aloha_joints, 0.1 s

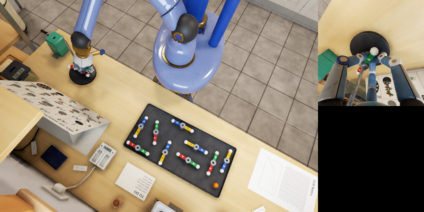R joints -74 -51 -129 115 -79 44 -17, 223 -441 68, -4 -25 -97, 97 21 -9, 8, tips 0 -18 146, 6 7 143, -5 7 142. Torso joints 550. Base. Camera 677 28 961, -38 -5 -92, -28 96 6
[-1.296, -0.882, -2.249, 2.006, -1.374, 0.772, -0.296, 0.06, 0.000, -0.018, 0.146, 0.006, 0.007, 0.143, -0.005, 0.007, 0.142, 0.550, 0.000, 0.000, 0.000]

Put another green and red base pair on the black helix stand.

[-1.301, -0.884, -2.249, 2.004, -1.376, 0.773, -0.291, 0.00, 0.000, -0.016, 0.145, 0.005, 0.006, 0.142, -0.004, 0.006, 0.141, 0.550, 0.000, 0.000, 0.000]
